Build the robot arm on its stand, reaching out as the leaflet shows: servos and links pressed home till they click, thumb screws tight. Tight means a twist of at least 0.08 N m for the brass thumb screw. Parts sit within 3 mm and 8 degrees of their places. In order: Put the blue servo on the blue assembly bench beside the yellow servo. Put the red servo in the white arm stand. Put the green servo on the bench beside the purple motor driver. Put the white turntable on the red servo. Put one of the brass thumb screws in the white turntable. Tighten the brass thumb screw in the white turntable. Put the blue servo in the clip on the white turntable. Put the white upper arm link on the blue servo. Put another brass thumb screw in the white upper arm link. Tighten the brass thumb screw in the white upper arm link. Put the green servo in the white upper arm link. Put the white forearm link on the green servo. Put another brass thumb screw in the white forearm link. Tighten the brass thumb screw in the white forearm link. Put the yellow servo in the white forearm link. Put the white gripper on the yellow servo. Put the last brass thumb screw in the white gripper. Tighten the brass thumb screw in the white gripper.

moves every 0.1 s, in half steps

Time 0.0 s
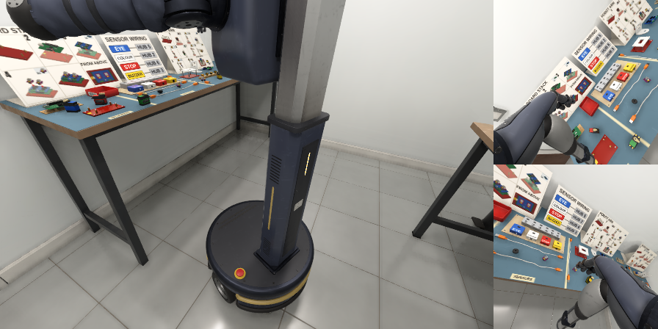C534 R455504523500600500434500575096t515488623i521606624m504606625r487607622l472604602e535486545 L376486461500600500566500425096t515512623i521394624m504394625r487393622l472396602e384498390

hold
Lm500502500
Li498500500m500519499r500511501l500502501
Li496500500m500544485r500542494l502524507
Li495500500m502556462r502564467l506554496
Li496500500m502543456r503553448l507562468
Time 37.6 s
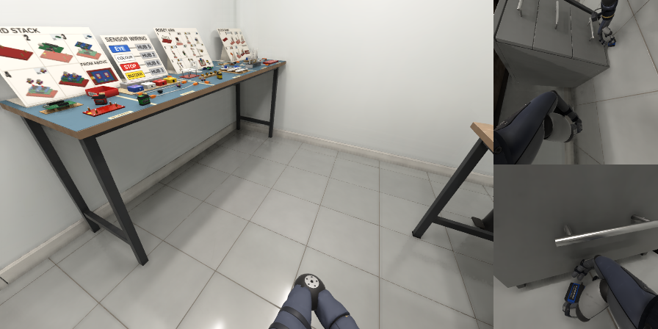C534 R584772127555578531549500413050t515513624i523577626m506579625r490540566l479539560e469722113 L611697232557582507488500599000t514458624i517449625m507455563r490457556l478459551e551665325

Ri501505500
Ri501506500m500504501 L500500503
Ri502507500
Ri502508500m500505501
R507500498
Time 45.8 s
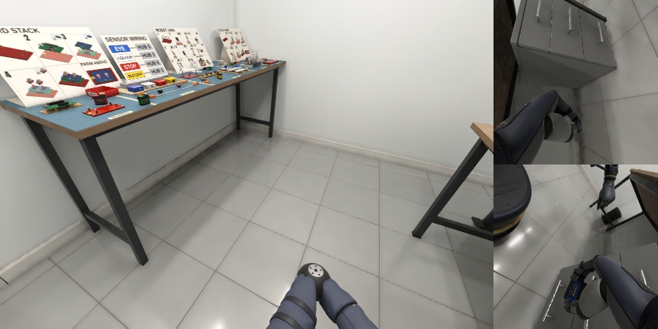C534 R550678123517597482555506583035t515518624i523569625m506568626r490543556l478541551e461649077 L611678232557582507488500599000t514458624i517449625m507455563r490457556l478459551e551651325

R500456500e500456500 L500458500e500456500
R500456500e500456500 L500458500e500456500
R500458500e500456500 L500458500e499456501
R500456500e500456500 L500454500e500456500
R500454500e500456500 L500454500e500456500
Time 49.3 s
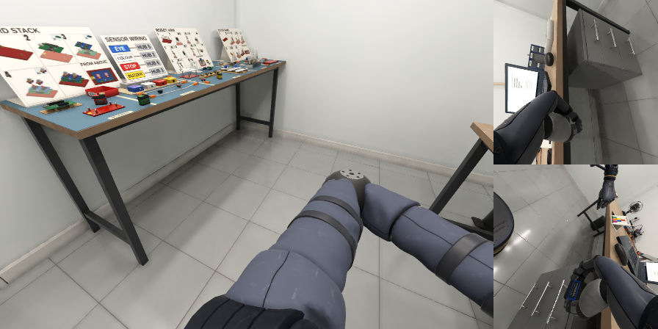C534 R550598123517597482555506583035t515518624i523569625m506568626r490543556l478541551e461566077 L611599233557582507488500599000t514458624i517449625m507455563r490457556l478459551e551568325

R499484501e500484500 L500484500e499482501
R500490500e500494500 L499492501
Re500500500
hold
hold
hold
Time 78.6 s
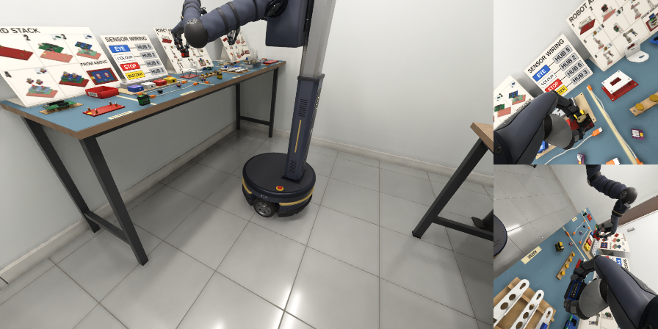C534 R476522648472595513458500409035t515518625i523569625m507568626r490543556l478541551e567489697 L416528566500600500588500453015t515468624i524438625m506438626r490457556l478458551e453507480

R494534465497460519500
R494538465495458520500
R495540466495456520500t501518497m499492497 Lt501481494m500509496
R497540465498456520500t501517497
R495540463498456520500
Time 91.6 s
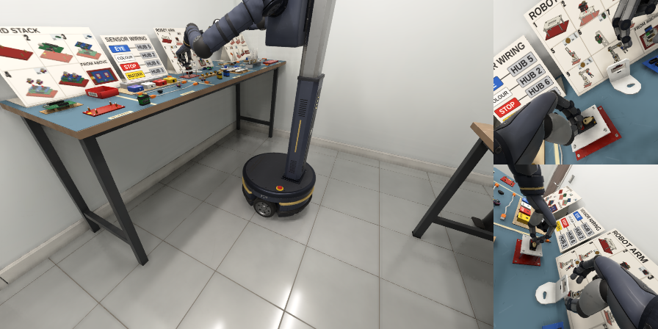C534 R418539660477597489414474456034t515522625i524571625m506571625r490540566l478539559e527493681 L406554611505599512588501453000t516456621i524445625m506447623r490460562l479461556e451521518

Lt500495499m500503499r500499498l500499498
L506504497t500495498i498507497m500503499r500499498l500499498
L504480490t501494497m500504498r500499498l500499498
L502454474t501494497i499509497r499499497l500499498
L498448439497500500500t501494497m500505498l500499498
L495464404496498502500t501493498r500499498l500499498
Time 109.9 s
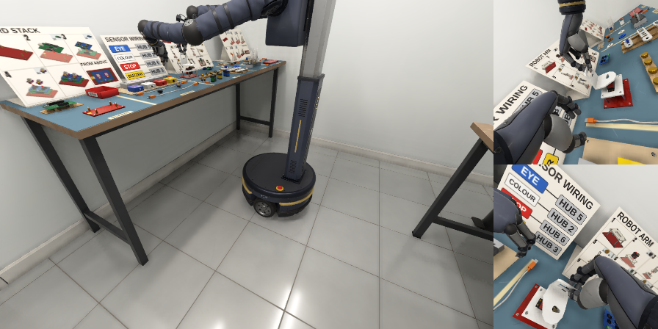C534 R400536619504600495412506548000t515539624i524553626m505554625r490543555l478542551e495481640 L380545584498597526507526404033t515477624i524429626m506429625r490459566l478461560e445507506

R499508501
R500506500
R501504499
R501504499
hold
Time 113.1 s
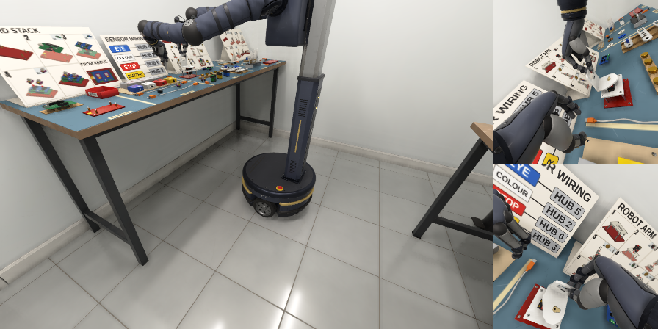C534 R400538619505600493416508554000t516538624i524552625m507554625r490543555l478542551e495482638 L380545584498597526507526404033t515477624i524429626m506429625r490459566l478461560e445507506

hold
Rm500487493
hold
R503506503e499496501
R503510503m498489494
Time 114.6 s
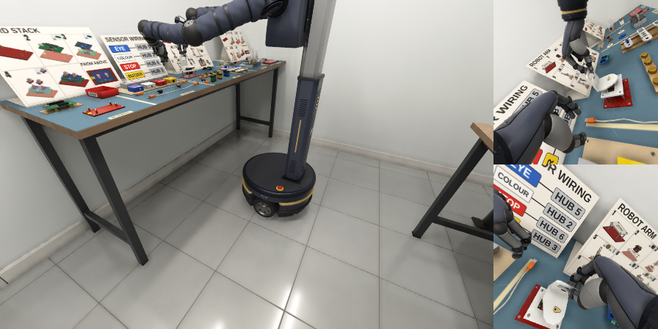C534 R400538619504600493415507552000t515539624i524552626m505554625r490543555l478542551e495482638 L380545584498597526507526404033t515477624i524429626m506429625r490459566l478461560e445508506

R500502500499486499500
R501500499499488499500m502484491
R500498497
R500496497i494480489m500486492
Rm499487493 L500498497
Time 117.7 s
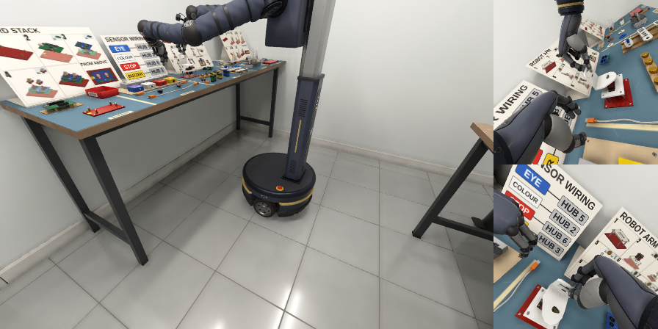C534 R399536619504600493411507545000t515539624i523553625m504553625r490543555l478542551e495481640 L379545584498597526507526404033t515477624i524429626m506429625r490459566l478461560e445507506

R504504501
hold
hold
hold
hold
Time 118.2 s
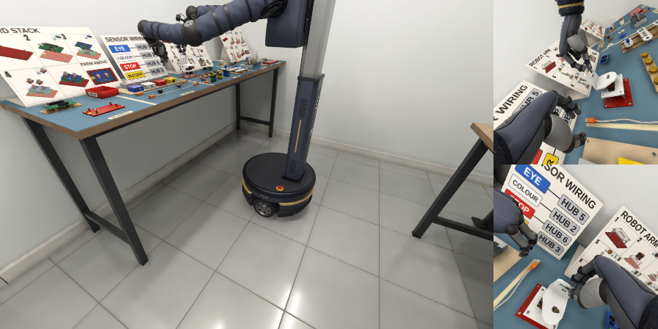C534 R399536619505600493411508545000t515539624i523553625m504553625r490543555l478542551e495481640 L379545584498597526507526404033t515477624i524429626m506429625r490459566l478461560e445508506

hold
hold
R501500501 L500500500
hold
Rt504532484
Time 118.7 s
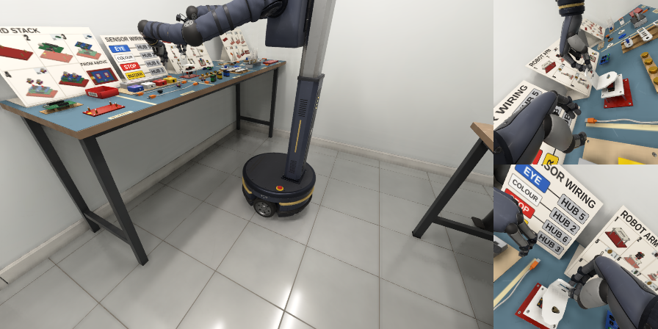C534 R400536619505600493411508545000t515539624i523553625m504553625r490543555l478542551e495481640 L380545584498597526507526404033t515477624i524429626m506429625r490459566l478461560e445508506

hold
hold
R501500501t503529486i497483492m501487493
R500502503499502501500t503526488i497484493m501489494
Rt503525489i497485493m500490495
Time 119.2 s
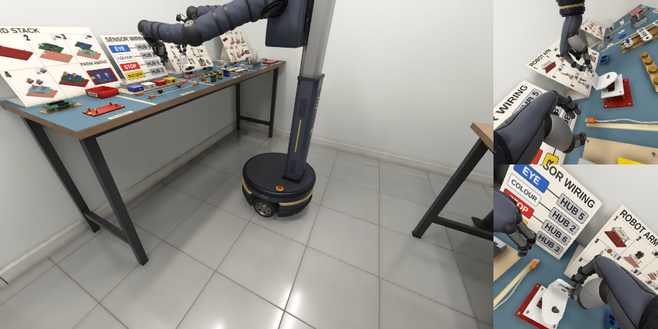C534 R400537619504600493412507546000t514539624i520553625m507553625r490543555l478542551e495481641 L380545584498597526507526404033t515477624i524429626m506429625r490459566l478461560e445508506

Rt502523490i498486494m498494497
Rt502522491i501487495m499493497
Rt502521491i502488495m500493496
Ri500487495m500492496
Rt501520492i498486494
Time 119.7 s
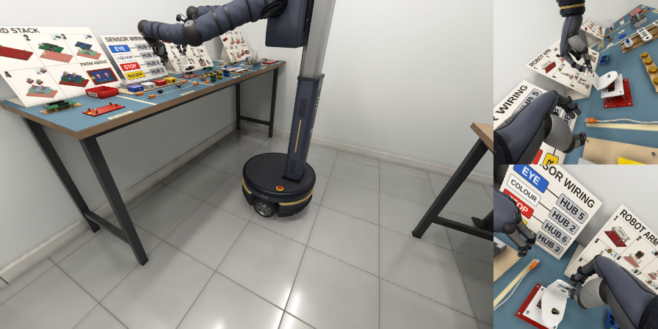C534 R400537619504600492412507546000t514539624i524553626m507555626r490543555l478542551e495481641 L380545584498597526507526404033t515477624i524429626m506429625r490459566l478461560e445508506

hold
R501500501500494503500
R503500500502490507500
hold
R500502500t503520492
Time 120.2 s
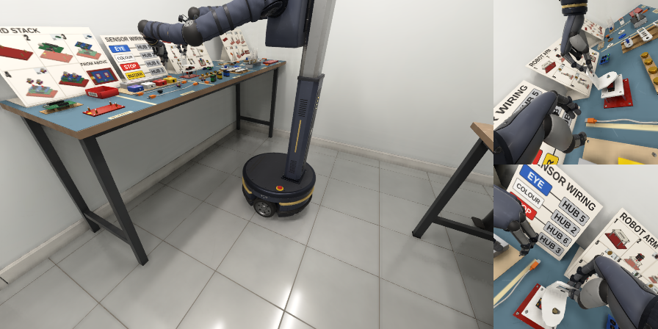C534 R400537619502600493410504542000t514539624i524552625m507555626r490543555l478542551e496482644 L380545584498597526507526404033t515477624i524429626m506429625r490459566l478461560e445508506

R500506500
R501506499
R500504500
R503504500
R503504500
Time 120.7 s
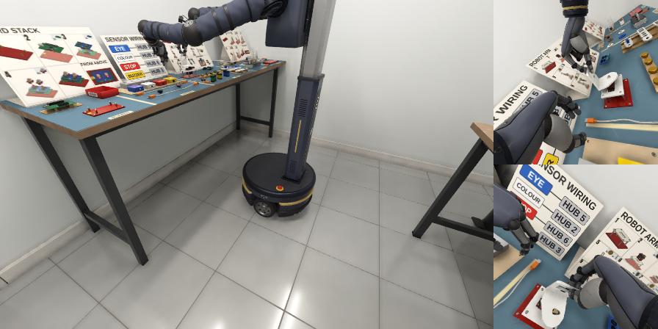C534 R400537619501600493410504542000t514539624i524552625m507555626r490543555l478542551e496482643 L380545584498597526507526404033t515477624i524429626m506429625r490459566l478461560e445508506

hold
hold
R501504499t504520492
hold
R501498499500502500500
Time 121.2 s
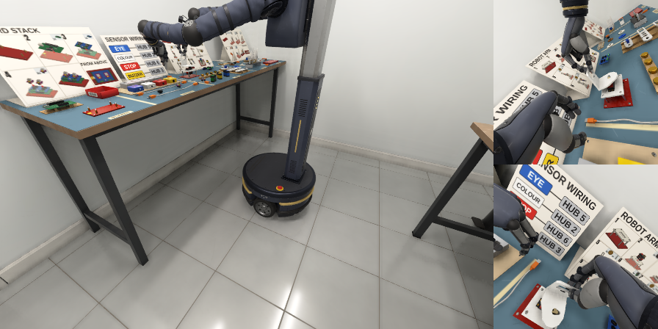C534 R400537619501600493410504543000t514539624i524552625m507555626r490543555l478542551e496482643 L380545584498597526507526404033t515477624i524429626m506429625r490459566l478461560e445508506

R501494499503506500500
R501494499506512500500
R500494500507518501500
R499496499508522500500
R500496500508520500500t505520492i496488495m499490495
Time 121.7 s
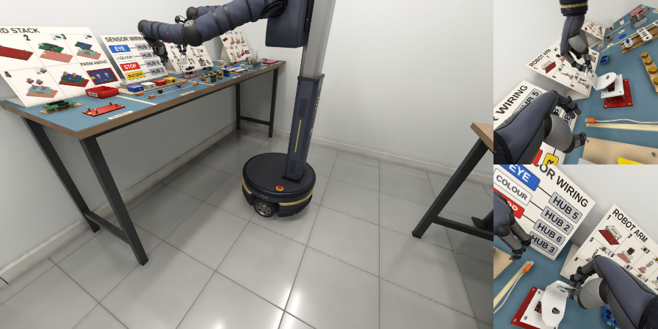C534 R400536619501600499417501556000t514539624i524552625m507555626r490543555l478542551e495481639 L380545584498597526507526404033t515477624i524429626m506429625r490459566l478461560e445508506

R501498499504512498500
hold
R501500501500500500500
hold
hold
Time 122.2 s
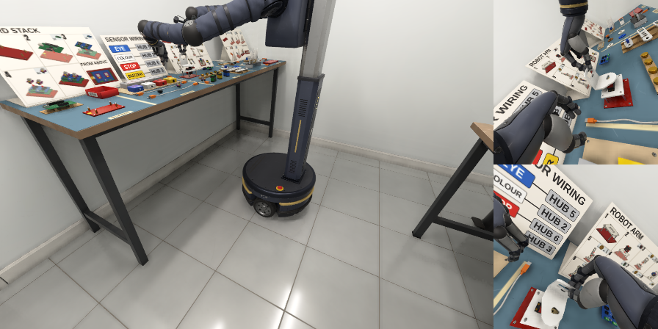C534 R400536619501600500419501558000t515539624i523553626m507554625r490543555l478542551e494481637 L380545584498597526507526404033t515477624i524429626m506429625r490459566l478461560e445508506

hold
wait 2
R500502503494490500500
R500502503492480500500e507498528
R500502503494486500500
R500502503497496500500
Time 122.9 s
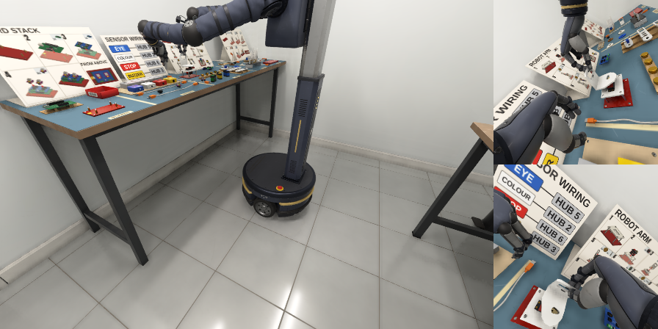C534 R400537620501600496414503551000t515539624i523553626m507554625r490543555l478542551e495480640 L380545585498597526507526404033t515477624i524429626m506429625r490459566l478461560e445508506

R501504499
R501506499i498488495m498492495
hold
R501502501
hold
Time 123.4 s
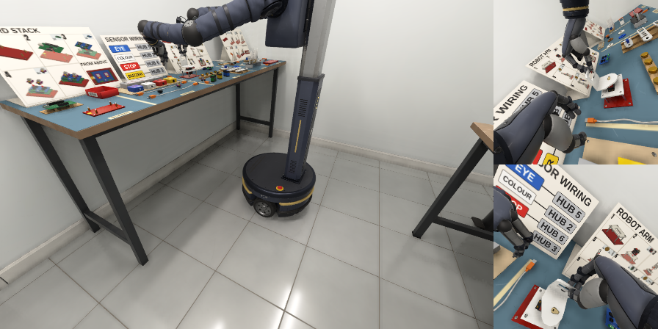C534 R400538620501600496414503551000t515539624i524553626m506554625r490543555l478542551e495481641 L380545584498597526507526404033t515477624i524429626m506429625r490459566l478461560e445508506

hold
hold
R499502499500498500500
R499502499500496500500
hold
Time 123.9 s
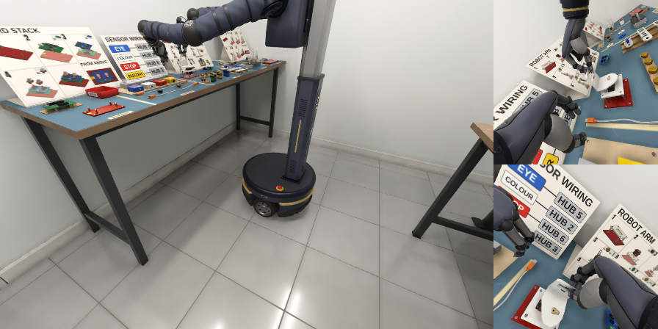C534 R400538619502600496413503549000t515539624i524553626m506554625r490543555l478542551e495481641 L380545584498597526507526404033t515477624i524429626m506429625r490459566l478461560e445508506

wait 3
R501502499
R501502499500498500500
hold
hold
R500502500
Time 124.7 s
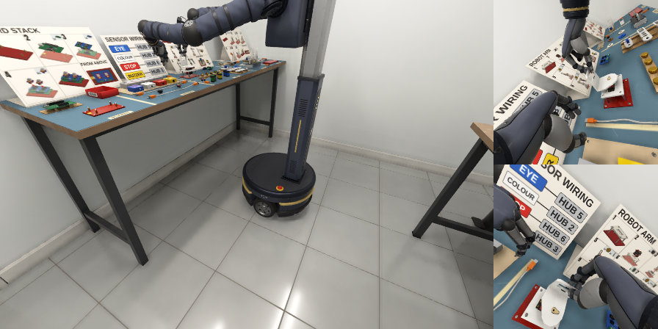C534 R400538619501600496413503548000t515539624i524553626m506554625r490543555l478542551e495481641 L380545584498597526507526404033t515477624i524429626m506429625r490459566l478461560e445508506

R500504500
hold
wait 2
R500504500500502500500
R501504501
R501504501500502500500
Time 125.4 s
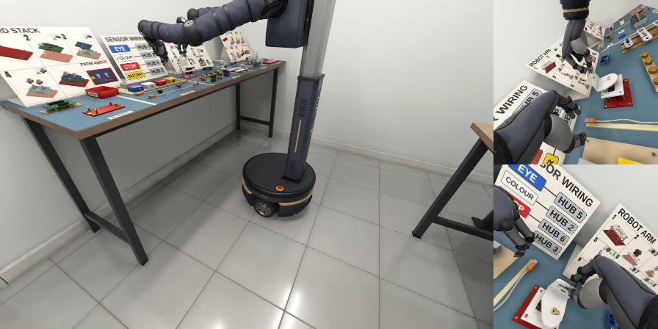C534 R400538619501600496413503549000t515539624i524553626m506554625r490543555l478542551e495482641 L380545584498597526507526404033t515477624i524429626m506429625r490459566l478461560e445508506

hold
hold
R503504500500502500500
hold
hold
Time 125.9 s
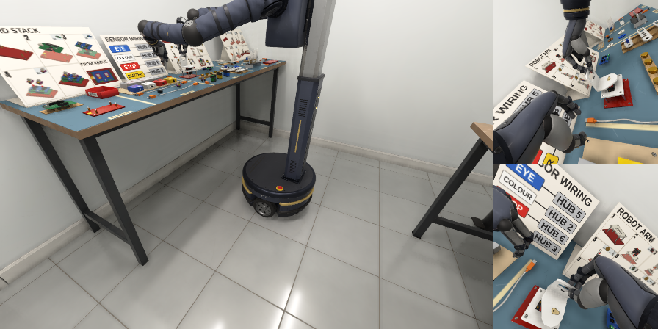C534 R400538620501600495414503550000t515539624i524553626m506554625r490543555l478542551e495482641 L380545584498597526507526404033t515477624i524429626m506429625r490459566l478461560e445508506

R500506500
hold
hold
R499506501
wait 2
R500508503500502500500
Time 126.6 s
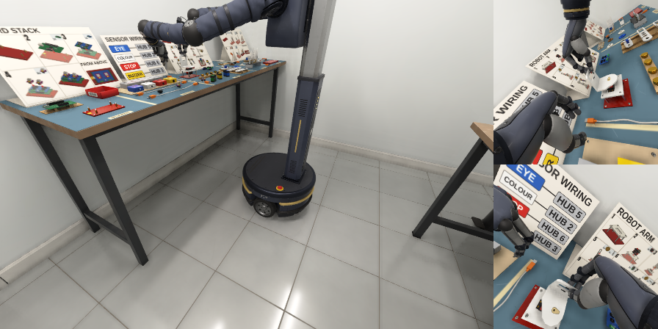C534 R400538619501600495414503550000t515539624i524553626m506554625r490543555l478542551e495482641 L380544584498597526507526404033t515477624i524429626m506429625r490459566l478461560e445508506

R500510503
R500510503501502499500t504520492i497487494m500492497
R500512503
hold
R499512501499502499500
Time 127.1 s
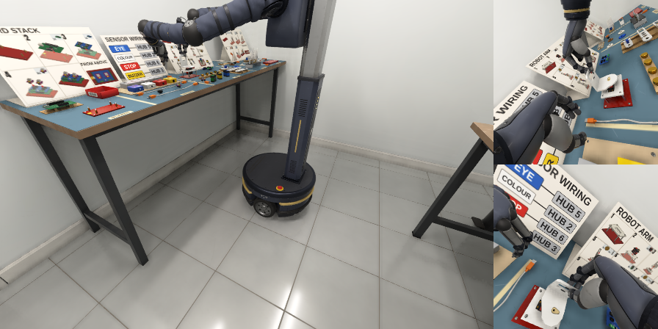C534 R400539620501600496414503551000t515539624i525552625m506554625r490543555l478542551e495482641 L380544584498597526507526404033t515477624i524429626m506429625r490459566l478461560e445508506

hold
hold
R500506500500498500500
R500502500500496500500
R499498499
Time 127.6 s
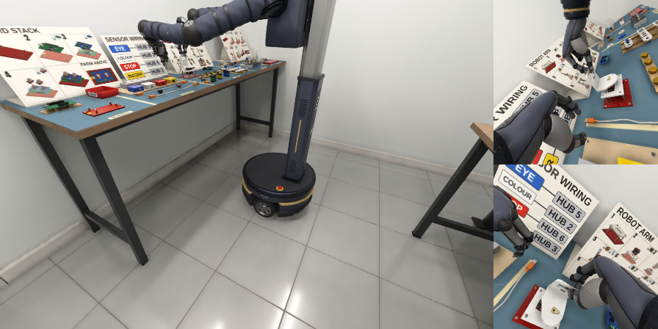C534 R400538620501600496414503551000t515538624i525552625m506554625r490543555l478542551e495482641 L380545584498597526507526404033t515477624i524429626m506429625r490459566l478461560e445508506

R499494499500498500500
R499494499500498500500
R499496499500498500500 L500500497
hold
R499496499
hold
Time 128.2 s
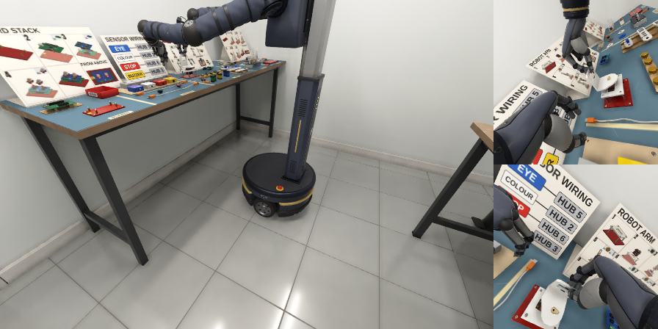C534 R400538619502600496413503549000t515538624i525552625m506553625r490543555l478542551e495482641 L380545584498597526507526404033t515477624i524429626m506429625r490459566l478461560e445508505

hold
Lt500501500i500498500m500501500
Lt500508502i499490502m499508496
Lt500519502i497481502m499524477
Lt500529500i495474500m499525462
Lt501524498i494478498m501517460
Lt500518497i494484496m501506475
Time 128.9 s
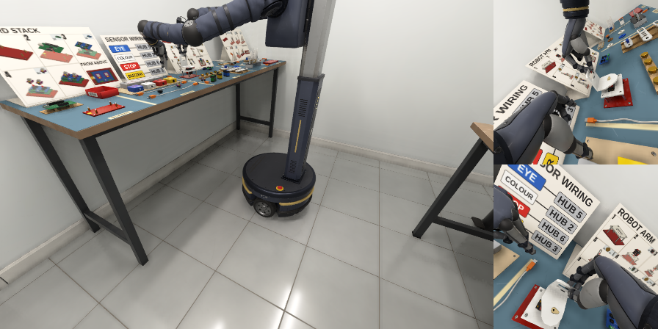C534 R400538619502600496413503549000t515538624i525552625m506553625r490543555l478542551e495482641 L380545584498597526507526404060t515503625i519402626m505455589r490459566l478461560e445508505

Lm501502489
L501500501m500501494
Lm500500495
hold
hold
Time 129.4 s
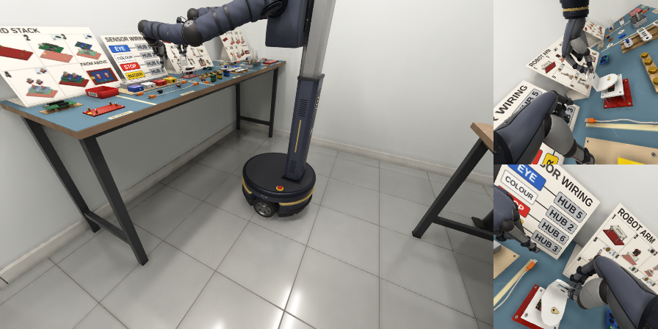C534 R400538619502600496413503549000t515538624i525552625m506553625r490543555l478542551e495482641 L380545584498597526507526404071t515512623i515394624m506457574r490459566l478461560e445508506

Rt502511496i497494497m500497498 L529502507493494507500t500487502i500508502e508502464
R500492500t501500500i500499500m500499500 L560506517487490515500t500483502i500511502
R505470507500494503500t500499500i500502500m500502500 L588508522484486521500t500485501i500511501
R509450519500486506500t500498500i501503500m500503500 L602510527481482524500t500490500i500512500
R524466546502470510500t500496500i500507500m500506500r500499501l500500501 L609510531481482524500t500490500i500510500
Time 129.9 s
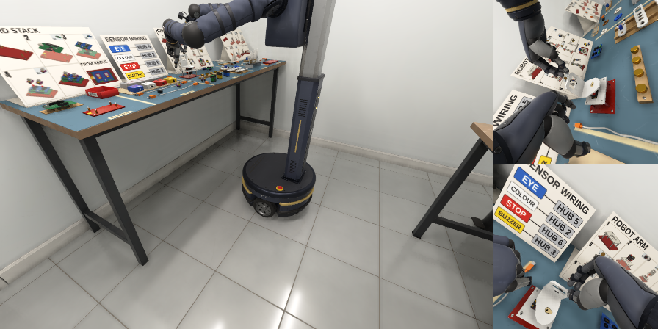C534 R400532621500600496411502545002t516537624i525553625m507555625r490543555l478542551e497479646 L396547588482598512515515402047t515495625i515408626m506457574r490459566l478461560e448508492

R535496569501454514500t500491500i500512500m500511500r500498504l500499504 L609510537482482526500t500487500i500511500
R538518583501446517500l500499503e574520615 L608512538479482527500t500488500i500511500
R538528583501444517500t500498500i499503500m500503500r500498506l501498505e577526599 L605514536480482525500t500490500i500511500
R538532577501444517500t499493500i499507500m500507500r500500504l500499503e571528580 L592514527484482523500t500492500i500512500
R535528575501446517500i499506500r500500503l500500503e567532563 L576516520487484520500t500499499i500503499l501500499
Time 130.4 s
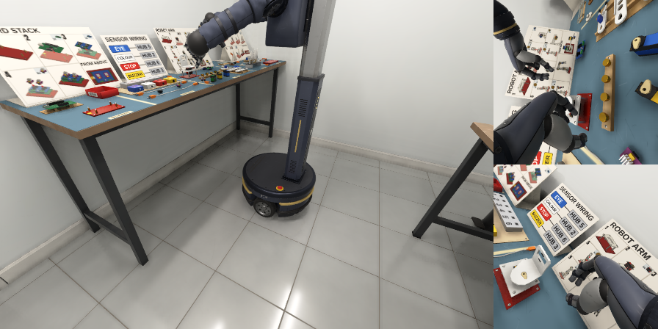C534 R411537643485599494402485492024t515527625i524566625m507566625r490541562l478540556e515484673 L426551597457590489530503405021t515478625i515427626m506457574r490459566l478461560e450516498

R532522572502452515500r500500502l500500502e556538545 L552520514489490515500t500501500i500502500l501500500
R529522569501456514500t500497500i500503500m500503500r500500502 L527530509493494507500t500499499i500503499
R526520558501462511500r500500502l501500501 L510526507t501490498i501511498m500500498r500500499l500499499
R519514544502470510500r500500502l501500501 L501514501t500496500i500504500m500499500r500501500l500499500
R511508524502480507500 Lt500495500i500504500m500500499l500500499
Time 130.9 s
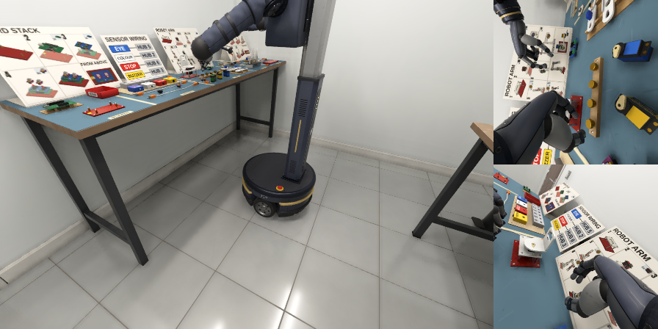C534 R417541659477597488413474459033t515523625i524571625m507571625r490541565l479540559e527495681 L432556599453587483534500406014t515473624i516433625m506456573r490460565l479461559e452521505

R505504510 Lt500504501i499496501m500500501l500500501
Rl500499501 Lt500498500i500503500l500501500
Lt500502500i499498500m500500501
hold
R500500500
hold
Ll500499500
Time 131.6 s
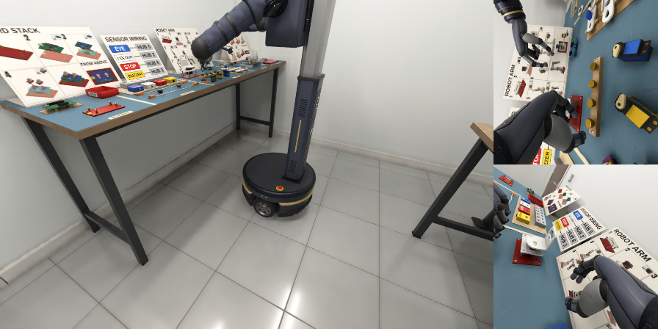C534 R417541659476596488414474457033t515523625i524571625m507571625r490541566l478539560e527496680 L432556599453587483534500406017t515475624i515431625m506457574r491460566l479461559e452521504

hold
R499500499
hold
hold
L500510500
L501520501499500501500t500498500i500502500
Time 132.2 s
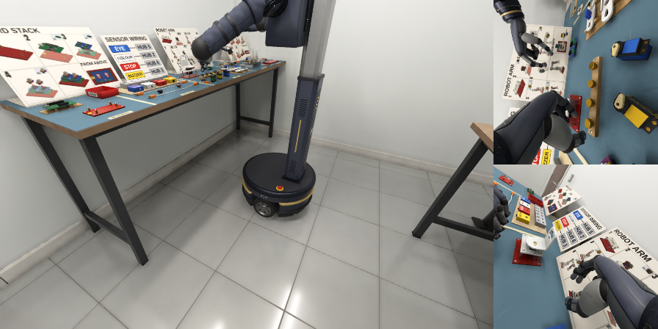C534 R417541659476596488414474457033t515523625i524571625m507571625r490541566l478539560e527496680 L432558599453587483534500406017t515475624i515431625m506457574r490460566l479461559e453521504

L501524501t500494499i501506499
L500522500500500500500t500498500i500502500
L500520500t501493499i501506499m500500499r500499500
R500500500 L500516500t501485496i502514496m500500497r500500498l500500497
L500510500t500498501i500502501m500500501r500500501l500501500
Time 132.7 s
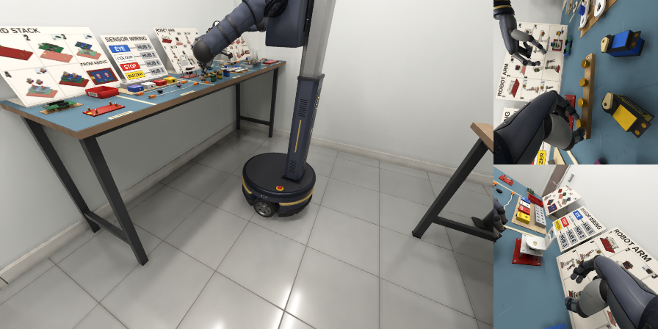C534 R417541659476596488414474457033t515523625i524571625m507571625r490541566l478539560e527496680 L432563599453586483534500406006t515468623i516438624m506457572r491460565l478461558e454524504

Lt500501501i499498501m500500501l500500501
L500504500t502486496i502512496m500499500r499499499l501500500
Lt503472488i504527488m500500497r500500497l501499497
Lt504470487i505528487l501500497
Lm500500497r500500497l501500497
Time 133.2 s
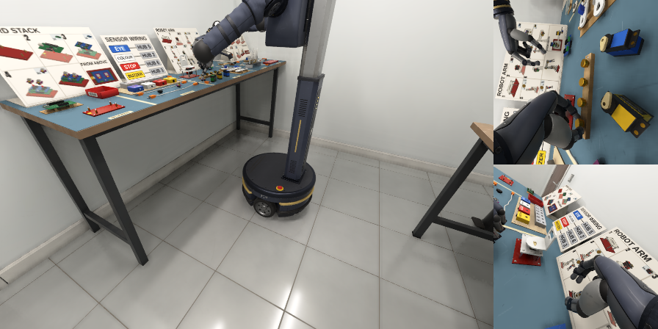C534 R417541659476596488414474457033t515523625i524571625m507571625r490541566l478539560e527496680 L432563599453586483534500406004t514466623i517439624m506457571r491460563l479461556e454524504

Lm500500497r500500497l500500498
Lt504474489i504525489m500500497l500500498
L500496500t504477491i504522491m500500497r500500497l500500498
L499482501t503480492i503520492m500500497l500499498
L496466504t503482493i502518493m500500497r500499497l500499498
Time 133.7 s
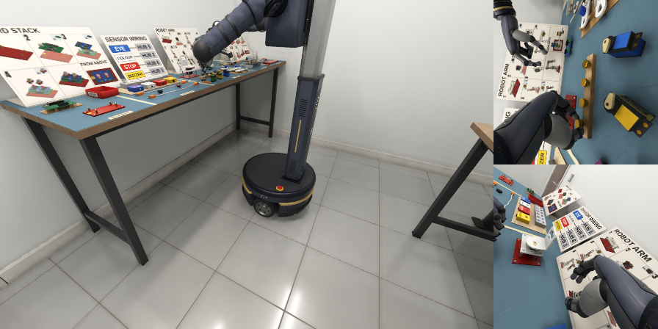C534 R417542659476596488414474457033t515523625i524571625m507571625r490541566l478539560e527496680 L432561599453587483534500406004t515467623i515439624m506456566r491460559l479460553e454523504

L485454511500498500500t503483494i503517494m500500497l500499498
L471450520500494500500i503516494
L451446534500490500500t503484495m500499498r499499499l500499499
L439448544500490500500t502484495l500499499
L436452547500490500500
